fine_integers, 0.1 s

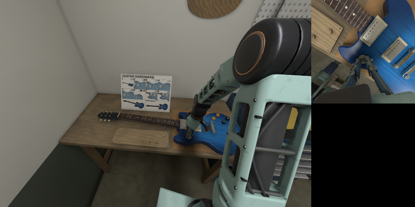R 430 48 73, 1 0 -100, 86 -51 1, 19. Base. Head 15 42. Camera 1 157 688, 72 19 -67, 26 -97 0
43029,4751,7325,27295,15465,67,1886,0,0,0,2616,7332

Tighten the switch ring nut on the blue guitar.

43094,4758,7329,29978,9363,67,1341,-19,-10,-4,2613,7332
